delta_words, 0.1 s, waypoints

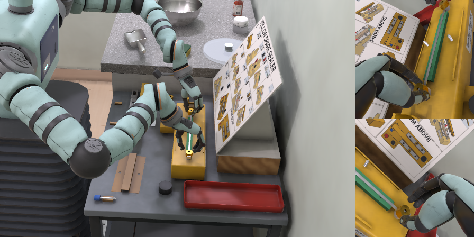R 65 868 1018, 0 100 0, 100 0 -7, 24, tips 12 21 104, 18 57 105, 3 58 105. L 76 886 1229, 0 100 0, -74 0 68, 10, tips 17 -29 105, 17 -54 105, 2 -49 105. Base. Camera 1769, 2 60 80, 100 -4 0

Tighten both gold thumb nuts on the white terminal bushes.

R right 1 near 1 close 1t500500500i500499499m499500501 L right 1 up 3 away 1 tipaway 0 open 3t500501500i500498500m500498500 B500500500
